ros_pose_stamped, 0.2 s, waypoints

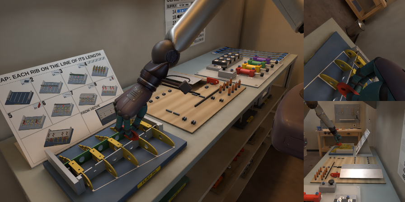R 461 306 110, 26 2 -97, 2 100 3, 2, tips 15 38 124, 24 55 125, 6 55 125, -10 43 56, -22 42 51. Base. Camera 76 590 444, 63 -62 -46, -72 -69 -7
pose: {position: {x: 0.4613, y: 0.3059, z: 0.1096}, orientation: {x: 0.011, y: 0.991, z: 0.012, w: 0.131}}
gripper: {position: 0.0016}
thumb: {thumb_x: 0.0150, thumb_y: 0.0384, thumb_z: 0.1241}
index: {index_x: 0.0241, index_y: 0.0547, index_z: 0.1252}
middle: {middle_x: 0.0062, middle_y: 0.0553, middle_z: 0.1248}
ring: {ring_x: -0.0104, ring_y: 0.0430, ring_z: 0.0558}
little: {little_x: -0.0221, little_y: 0.0421, little_z: 0.0509}
base: {forward: 0.0000, left: 0.0000, turn_left: 0.000}

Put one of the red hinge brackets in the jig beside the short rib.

pose: {position: {x: 0.4582, y: 0.3741, z: 0.1096}, orientation: {x: 0.011, y: 0.991, z: 0.015, w: 0.133}}
gripper: {position: 0.0000}
thumb: {thumb_x: 0.0162, thumb_y: 0.0491, thumb_z: 0.1200}
index: {index_x: 0.0223, index_y: 0.0500, index_z: 0.1231}
middle: {middle_x: 0.0055, middle_y: 0.0510, middle_z: 0.1230}
ring: {ring_x: -0.0106, ring_y: 0.0433, ring_z: 0.0556}
little: {little_x: -0.0214, little_y: 0.0413, little_z: 0.0508}
base: {forward: 0.0000, left: 0.0001, turn_left: 0.000}
